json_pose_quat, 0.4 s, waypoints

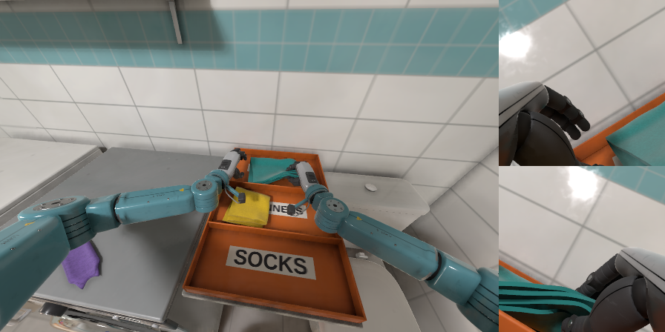R 641 -67 51, 66 37 -65, 70 2 72, 6, tips 15 33 125, 22 54 126, 4 54 127. L 642 109 64, 67 -24 -70, -73 -2 -69, 44, tips 15 -17 125, 21 -76 125, 4 -76 125. Base. Head 9 40. Camera 175 13 466, 76 11 -65, 15 -99 0
{"right": {"position": [0.641, -0.067, 0.051], "rotation": [0.151, 0.582, 0.699, 0.387], "gripper": 0.006, "thumb": [0.015, 0.033, 0.125], "index": [0.022, 0.054, 0.126], "middle": [0.004, 0.054, 0.127]}, "left": {"position": [0.642, 0.109, 0.064], "rotation": [0.177, -0.626, 0.677, -0.344], "gripper": 0.044, "thumb": [0.015, -0.017, 0.125], "index": [0.021, -0.076, 0.125], "middle": [0.004, -0.076, 0.125]}, "base": [0.000, 0.000, 0.000], "head": [0.149, 0.701]}

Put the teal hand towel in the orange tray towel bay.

{"right": {"position": [0.641, -0.068, 0.051], "gripper": 0.000, "thumb": [0.017, 0.053, 0.119], "index": [0.020, 0.042, 0.121], "middle": [0.005, 0.046, 0.123]}, "left": {"position": [0.638, 0.117, 0.087], "rotation": [0.137, -0.633, 0.693, -0.318]}, "head": [0.148, 0.701]}
